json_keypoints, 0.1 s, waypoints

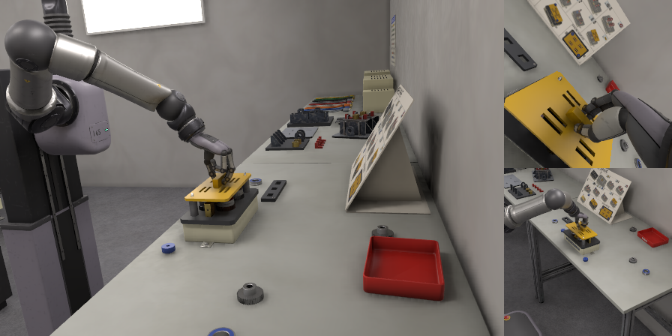R 512 -123 114, 0 0 -100, 100 -2 0, 9, tips 13 27 105, 20 48 105, 5 48 106, -8 34 53. Base. Camera 845 -1004 380, -27 93 -25, 96 26 -8
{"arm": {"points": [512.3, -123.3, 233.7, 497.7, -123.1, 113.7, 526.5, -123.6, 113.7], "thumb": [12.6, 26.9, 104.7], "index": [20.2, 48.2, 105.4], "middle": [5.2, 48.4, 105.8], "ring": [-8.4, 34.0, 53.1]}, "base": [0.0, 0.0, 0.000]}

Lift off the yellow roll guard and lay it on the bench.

{"arm": {"points": [512.0, -123.4, 234.4, 502.0, -123.4, 114.5, 522.0, -123.6, 114.4], "thumb": [14.6, 47.7, 96.2], "index": [17.7, 38.6, 101.8], "middle": [4.5, 37.8, 100.3], "ring": [-8.3, 34.0, 50.9]}, "base": [0.2, 0.2, 0.000]}
